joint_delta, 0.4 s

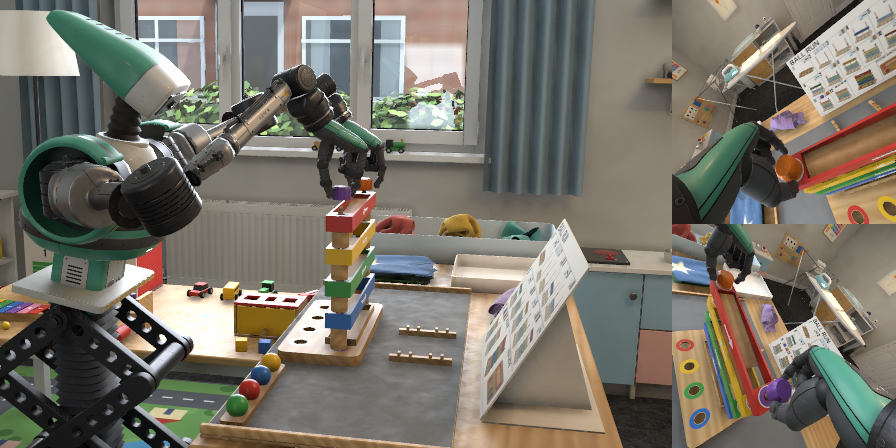R joints 104 42 -61 102 82 -87 24, 526 -95 335, 0 0 -100, 82 57 0, 18, tips 15 23 124, 15 68 125, 7 45 63, -10 43 56, -22 42 51. L joints 133 56 -99 110 81 -81 60, 536 184 315, 0 1 -100, -100 -9 0, 25, tips 13 -19 125, 17 -73 126, 7 -45 74, -10 -42 65, -21 -40 60. Torso joints 186. Base. Camera 731 -1541 549, -14 97 -19, 99 15 1

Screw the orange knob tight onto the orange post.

R500500500500500500500485t501508498i501491498m500500500r500500500l500500500 L500500500500500500500479t502486497i500515497m500501499l500500500 B500500500
